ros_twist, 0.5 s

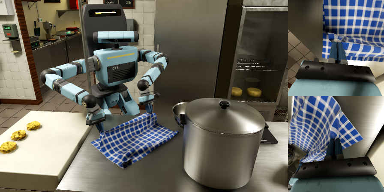R 707 -532 112, 28 17 -94, -52 -80 -30, 2. L 703 -173 108, 39 -1 -92, -1 -100 0, 3. Camera 1634 -985 757, -71 58 -40, 64 77 0

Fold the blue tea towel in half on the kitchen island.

right_twist: {linear: {x: -0.036, y: 0.000, z: -0.041}, angular: {x: -0.19, y: 0.11, z: 0.41}}
right_gripper: {position: 0.000}
left_twist: {linear: {x: -0.035, y: -0.002, z: -0.035}, angular: {x: 0.00, y: 0.09, z: 0.03}}
left_gripper: {position: 0.004}
